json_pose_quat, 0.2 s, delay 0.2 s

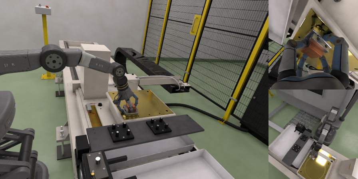R 654 41 313, 41 -3 -91, 7 100 0, 36, tips 0 -25 123, 43 0 123, 0 24 123, -28 0 123. Camera 308 -660 785, 41 81 -42, 91 -39 14
{"arm": {"position": [0.654, 0.041, 0.313], "rotation": [0.210, 0.033, 0.977, -0.009], "gripper": 0.036, "thumb": [0.000, -0.025, 0.123], "index": [0.043, 0.000, 0.123], "middle": [0.000, 0.024, 0.123], "ring": [-0.028, 0.000, 0.123]}}

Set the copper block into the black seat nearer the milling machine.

{"arm": {"position": [0.650, 0.040, 0.330], "gripper": 0.021, "thumb": [0.000, -0.001, 0.109], "index": [0.007, 0.000, 0.110], "middle": [0.000, -0.009, 0.102], "ring": [0.007, 0.000, 0.103]}}
